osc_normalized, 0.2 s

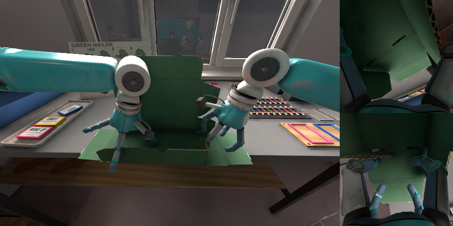R 406 -142 778, 1 21 -98, 63 -76 -15, 74, tips 0 -45 123, 42 0 123, 0 42 123, -42 0 123. L 408 147 766, -1 32 -95, -100 -8 -2, 126, tips 0 102 103, 100 0 104, 0 -102 103, -103 0 102. Base. Head 0 35. Camera 164 0 1043, 82 0 -57, 0 -100 0

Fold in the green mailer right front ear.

[0.018, 0.158, 0.003, -0.063, 0.005, 0.047, -0.38, 0.000, -0.010, -0.001, 0.000, 0.000, 0.000, 0.000, 0.000, 0.000, 0.000, 0.000, 0.000, 0.000, 0.000, 0.000, 0.000, 0.000, 0.000, -1.00, 0.000, 0.000, 0.000, 0.008, 0.000, -0.008, 0.000, 0.000, 0.000, 0.000, 0.000, 0.000, 0.000, 0.000, 0.000, 0.000, 0.000]
